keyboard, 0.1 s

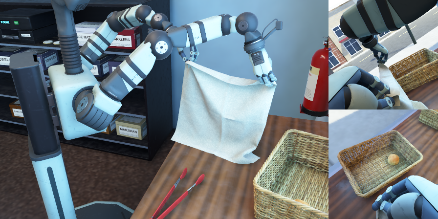R 344 365 903, 55 76 35, -12 49 -87, 0, tips 10 52 97, 18 41 103, 2 51 107, -11 41 102. L 79 340 1031, 14 88 -45, -88 32 34, 0, tips 13 -37 103, 18 -47 105, 4 -45 104, -10 -42 102. Camera 673, -2 46 89, 100 4 0

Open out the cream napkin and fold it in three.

R> a2 r5 s5 i2 e2 L> a1 r8 s5 k1 e2
